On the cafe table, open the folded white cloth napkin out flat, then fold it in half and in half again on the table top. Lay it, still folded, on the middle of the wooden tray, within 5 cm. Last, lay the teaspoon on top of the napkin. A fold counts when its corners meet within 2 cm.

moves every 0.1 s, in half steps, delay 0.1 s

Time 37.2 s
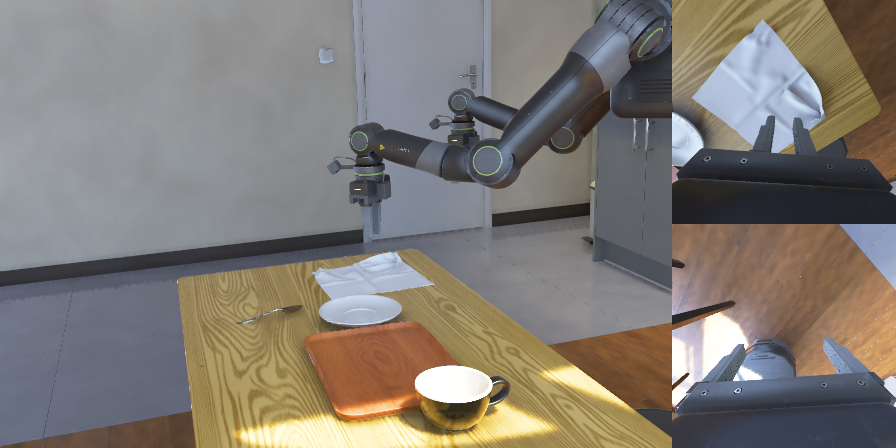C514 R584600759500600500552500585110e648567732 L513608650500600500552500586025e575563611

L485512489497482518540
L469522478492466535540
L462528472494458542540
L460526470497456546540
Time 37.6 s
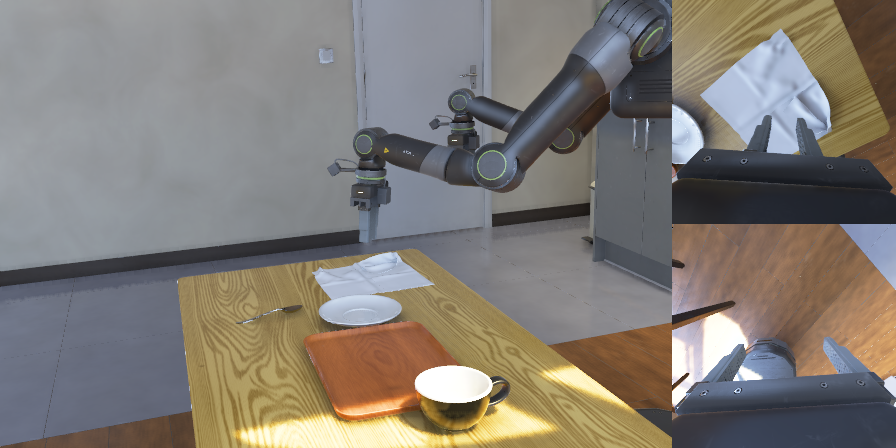C514 R584600759500600500552500585110e648567732 L509611647488599496539508592041e578566610

L460528470499458546529
L460528472503460548500
L460528470507462550500
L460526470511464549500
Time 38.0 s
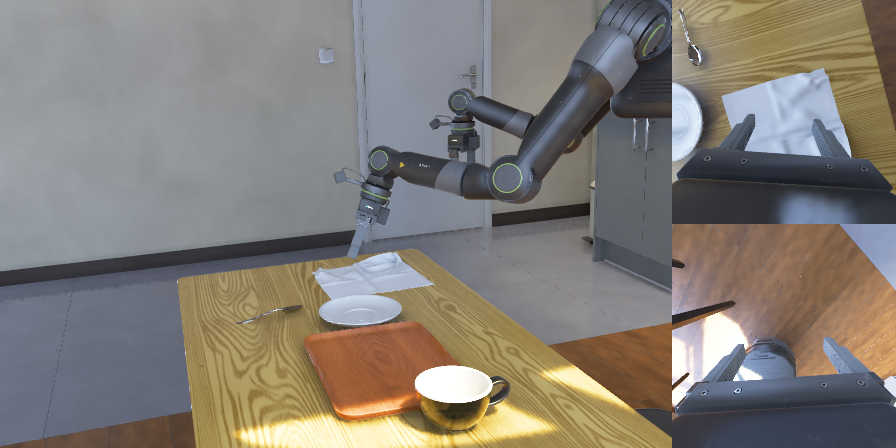C514 R584600759500600500552500585110e648567732 L499618640454587485498515599085e588574609

L460528470513466551500
L464528472513468547500
L481524485510482530500
L496520496
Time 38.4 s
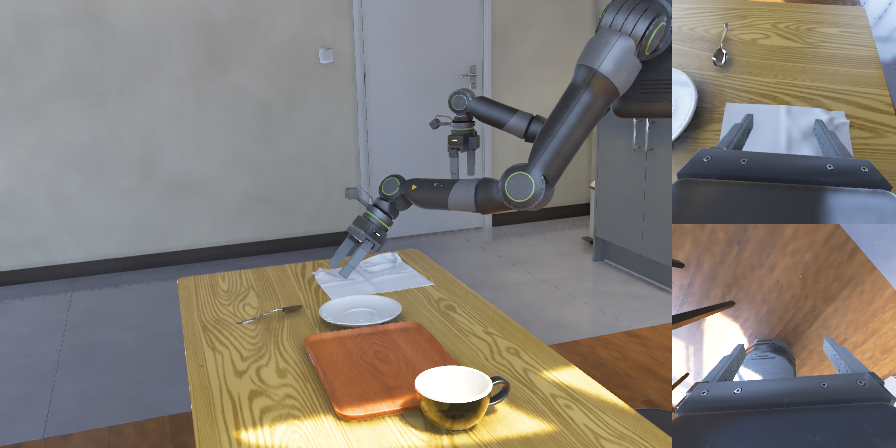C514 R584600759500600500552500585110e648567732 L490625634431569478471501596085e591576609

L502518500
L500516500
L486508497
L470504494
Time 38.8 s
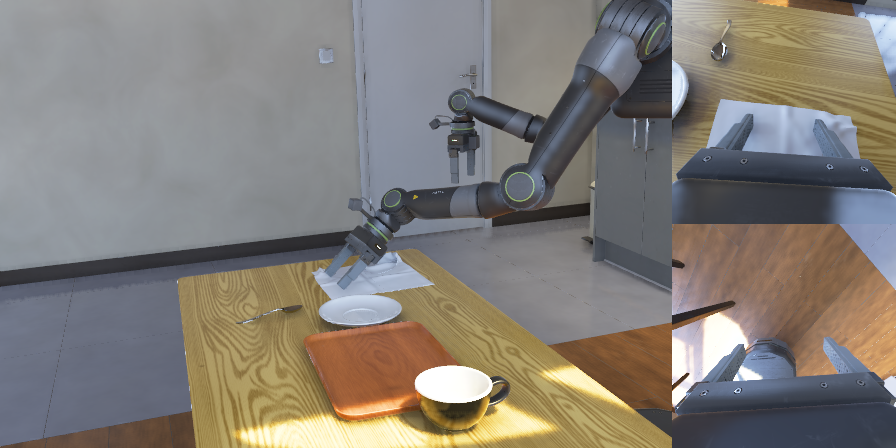C514 R584600759500600500552500585110e648567732 L489628634429567478470500595085e590575610

L461504492500502500500
L461504492
L461504492
L461504490500502498500
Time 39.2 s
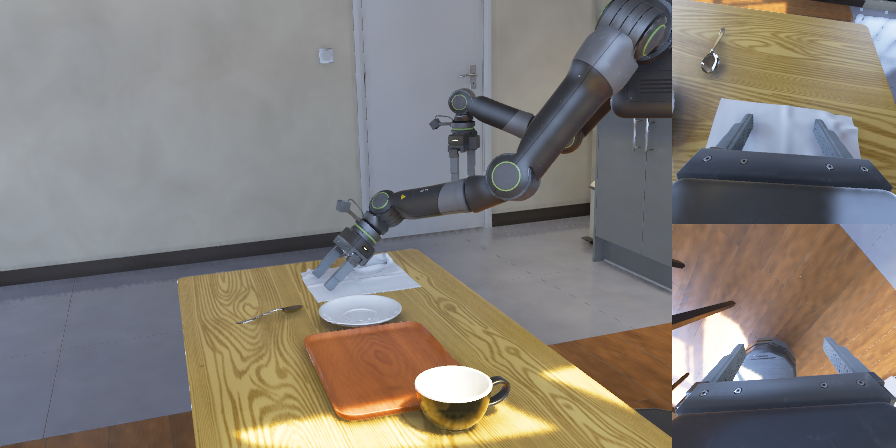C514 R584600759500600500552500585110e648567732 L480628633429567479471500596085e581568613

L461504490
L467500490498504496500
L486486493489514485500
L502470496480526473500
